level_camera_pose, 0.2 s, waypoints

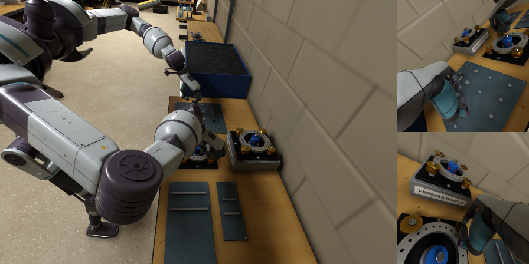R 121 701 613, -1 100 -1, 94 0 -34, 3, tips 23 40 133, 27 73 135, 9 55 79. L 8 650 1003, 0 100 0, -93 0 38, 9, tips 24 -37 133, 27 -79 135, 8 -54 93. Base. Camera 1554, 6 66 75, 100 -8 0
R530675403499600499594500466003t500500500i500500500m500500500 L502662501500600500407500538009t500500500i500500500m500500500 B500500500

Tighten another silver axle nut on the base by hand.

R531675403499600500577501564006t500498500i499504500m500500513 Lt500501500i500499500 B500499500
